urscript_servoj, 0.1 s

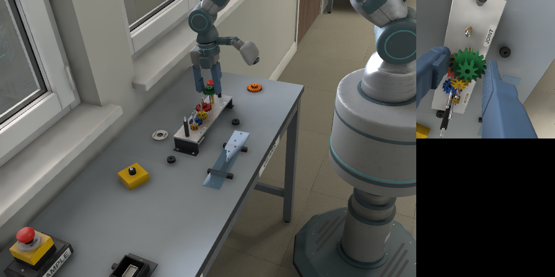R joints -28 38 102 1 46 -83, 494 252 134, -10 -4 -99, -93 -35 10, 47. Torso joints 170. Base. Camera -342 1108 858, 57 -55 -61, -73 -68 -8
servoj([-0.4926, 0.6550, 1.7871, 0.0177, 0.7987, -1.4491])
rq_move(121)
set_torso([0.170])
set_base([0.000, 0.000, 0.0000])

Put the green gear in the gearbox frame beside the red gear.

servoj([-0.4925, 0.6569, 1.7882, 0.0192, 0.7919, -1.4502])
rq_move(138)
